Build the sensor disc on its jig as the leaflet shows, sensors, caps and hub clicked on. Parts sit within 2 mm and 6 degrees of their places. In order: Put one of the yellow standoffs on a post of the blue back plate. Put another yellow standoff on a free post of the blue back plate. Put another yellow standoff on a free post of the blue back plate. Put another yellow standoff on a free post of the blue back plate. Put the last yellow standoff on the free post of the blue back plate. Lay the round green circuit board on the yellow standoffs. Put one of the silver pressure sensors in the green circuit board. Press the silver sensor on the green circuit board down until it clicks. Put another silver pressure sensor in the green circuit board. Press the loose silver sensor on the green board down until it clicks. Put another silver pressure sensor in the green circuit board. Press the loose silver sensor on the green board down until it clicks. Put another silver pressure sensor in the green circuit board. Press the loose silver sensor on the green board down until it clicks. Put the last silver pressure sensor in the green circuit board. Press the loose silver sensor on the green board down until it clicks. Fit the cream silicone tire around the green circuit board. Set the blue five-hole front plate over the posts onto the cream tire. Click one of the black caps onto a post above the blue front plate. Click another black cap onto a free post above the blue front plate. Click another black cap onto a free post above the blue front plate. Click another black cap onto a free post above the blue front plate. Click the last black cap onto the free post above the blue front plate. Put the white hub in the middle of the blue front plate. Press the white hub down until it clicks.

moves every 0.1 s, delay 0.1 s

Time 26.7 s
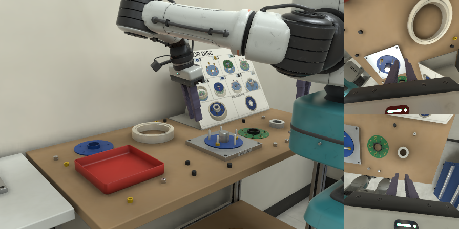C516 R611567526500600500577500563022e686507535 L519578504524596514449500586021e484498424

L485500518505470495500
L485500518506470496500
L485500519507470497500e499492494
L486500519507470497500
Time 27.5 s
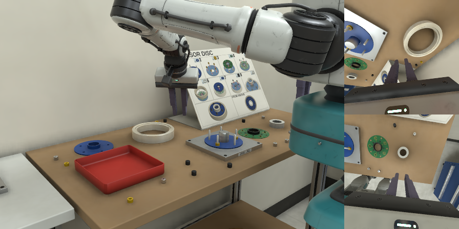C516 R611567526500600500577500563022e686507535 L506578521505587548401500512021e483494420

L485500518506474501500
L482500523505481501500
L475500530502491500500
L471504535
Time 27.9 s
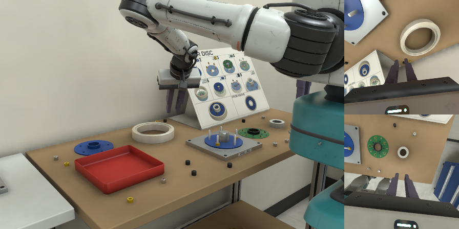C516 R611567526500600500577500563022e686507535 L499578529486583554403500476021e486493427

L473510535
L479514526e510517520
L488514515
L495511506
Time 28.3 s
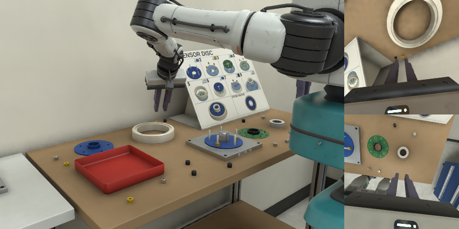C516 R611567526500600500577500563022e686507535 L488581543485583554404500474021e491500436

L499505502
hold
hold
L498505506
